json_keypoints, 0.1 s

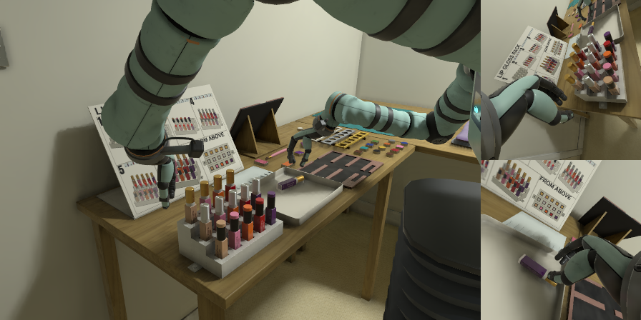R 460 -301 76, 10 23 -97, 90 -44 -1, 24, tips 12 21 105, 18 58 106, 3 58 105. L 567 193 173, 0 0 -100, -46 89 0, 21, tips 13 -22 104, 18 -56 105, 4 -56 105. Base. Camera 224 652 466, 37 -85 -37, -92 -40 0
{"right": {"points": [447.1, -328.5, 192.2, 439.5, -291.1, 76.3, 479.5, -310.7, 75.9], "thumb": [12.4, 20.8, 104.8], "index": [17.8, 57.7, 105.8], "middle": [3.5, 58.0, 105.3]}, "left": {"points": [567.0, 193.2, 293.3, 557.3, 211.7, 173.4, 576.1, 174.9, 173.3], "thumb": [12.8, -22.3, 104.3], "index": [18.2, -56.4, 105.1], "middle": [3.7, -56.1, 105.4]}, "base": [0.0, 0.0, 0.000]}

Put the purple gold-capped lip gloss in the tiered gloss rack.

{"right": {"points": [447.2, -332.0, 173.9, 435.6, -305.1, 55.4, 475.2, -325.0, 55.3], "thumb": [12.3, 20.9, 104.7], "index": [17.9, 57.6, 105.9], "middle": [2.8, 57.8, 105.3]}, "left": {"points": [566.9, 193.3, 293.4, 557.1, 211.9, 173.5, 576.1, 174.9, 173.4], "thumb": [13.0, -22.7, 104.5], "index": [18.1, -56.5, 105.2], "middle": [3.8, -56.4, 105.6]}}
